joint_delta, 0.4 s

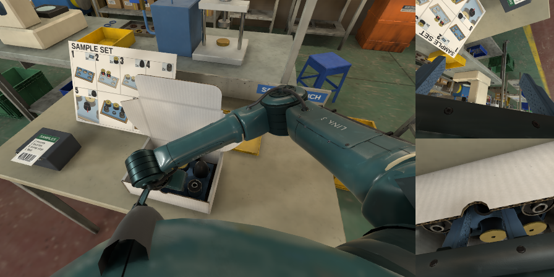R joints 72 9 -103 100 -129 93 -51, 402 -9 40, 33 -21 -92, 53 85 0, 42. L joints 119 46 -89 94 -103 93 -119, 563 264 456, 60 18 -78, -27 96 1, 110. Torso joints 444. Base. Head -17 49. Camera 104 -23 549, 63 -20 -75, -30 -96 0

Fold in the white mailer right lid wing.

R509503507508509507499499 B500500500
